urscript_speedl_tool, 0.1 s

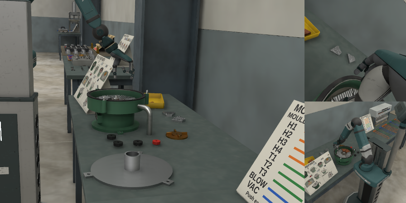R -125 268 1656, 0 100 1, 99 0 12, 40, tips 15 9 124, 15 85 126, 6 43 74. Base. Camera 482, 1 23 97, 100 -4 0

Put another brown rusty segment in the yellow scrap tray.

speedl(in_tool([0.000, 0.000, 0.000, 0.00, 0.00, 0.00]), a=5)
rq_move(148)
set_thumb([0.000, 0.000, 0.000])
set_index([0.000, 0.000, 0.000])
set_middle([0.000, 0.000, 0.000])
set_base([0.091, -0.001, -0.27])
